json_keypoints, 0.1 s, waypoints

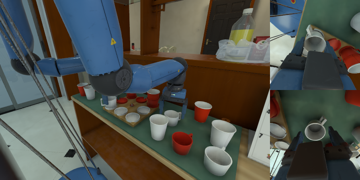R 477 -237 66, 0 0 -100, 30 -95 0, 90. L 360 88 76, 0 0 -100, 96 27 0, 69. Base. Camera -3 -444 393, 68 63 -38, 67 -74 -2
{"right": {"points": [476.4, -237.3, 186.5, 459.9, -184.6, 66.5, 493.3, -289.6, 66.5]}, "left": {"points": [360.2, 88.7, 196.2, 403.4, 100.7, 76.3, 317.4, 76.3, 76.1]}, "base": [0.0, 0.0, 0.000]}

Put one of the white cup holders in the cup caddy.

{"right": {"points": [476.1, -237.3, 170.5, 463.5, -196.1, 50.5, 489.7, -278.2, 50.5]}, "left": {"points": [360.1, 88.7, 188.7, 409.4, 102.9, 68.8, 311.2, 74.1, 68.7]}, "base": [0.2, 0.5, 0.001]}
